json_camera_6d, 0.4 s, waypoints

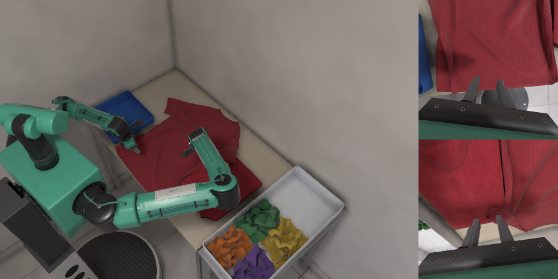R 9 84 1649, 26 44 86, -56 -66 50, 34. L -363 43 1724, 24 49 84, 42 73 -55, 34. Base. Camera 1543, 0 -61 -79
{"right": {"position": [0.009, 0.084, 1.649], "rotation": [-0.788, 0.611, -0.077, -0.560, -0.657, 0.505], "gripper": 0.034}, "left": {"position": [-0.363, 0.043, 1.724], "rotation": [0.877, -0.480, 0.036, 0.419, 0.726, -0.546], "gripper": 0.034}, "base": [0.000, 0.000, 0.000]}

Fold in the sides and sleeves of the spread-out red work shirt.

{"right": {"position": [0.077, 0.074, 1.705], "rotation": [-0.717, 0.697, 0.004, -0.608, -0.629, 0.483], "gripper": 0.034}, "left": {"position": [-0.337, 0.109, 1.728], "rotation": [0.968, -0.252, 0.023, 0.214, 0.769, -0.603], "gripper": 0.034}, "base": [0.000, 0.000, 0.000]}
